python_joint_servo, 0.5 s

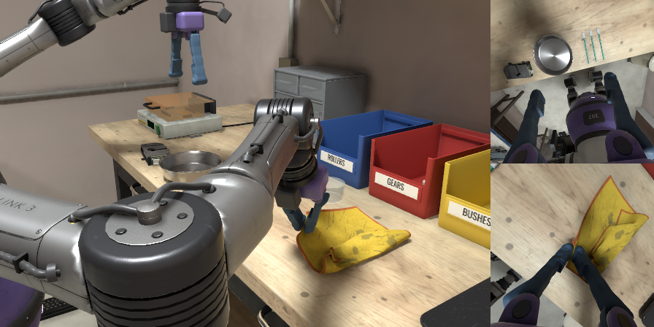R joints 90 62 -85 103 86 -69 12, 555 -302 54, 39 22 -89, 50 -86 0, 1. L joints 116 8 -86 64 -69 108 -120, 512 33 254, 0 0 -100, 0 -100 0, 100. Torso joints 173. Camera 133 -799 391, 50 80 -34, 85 -53 -1
right.servo_j([1.571, 1.087, -1.481, 1.802, 1.500, -1.203, 0.203])
right.gripper.move(0.001)
left.servo_j([2.032, 0.138, -1.504, 1.111, -1.204, 1.879, -2.095])
left.gripper.move(0.100)
torso.move(0.173)

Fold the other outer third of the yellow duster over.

right.servo_j([1.560, 1.149, -1.485, 1.948, 1.238, -1.160, 0.672])
right.gripper.move(0.002)
left.servo_j([2.032, 0.138, -1.504, 1.110, -1.205, 1.880, -2.096])
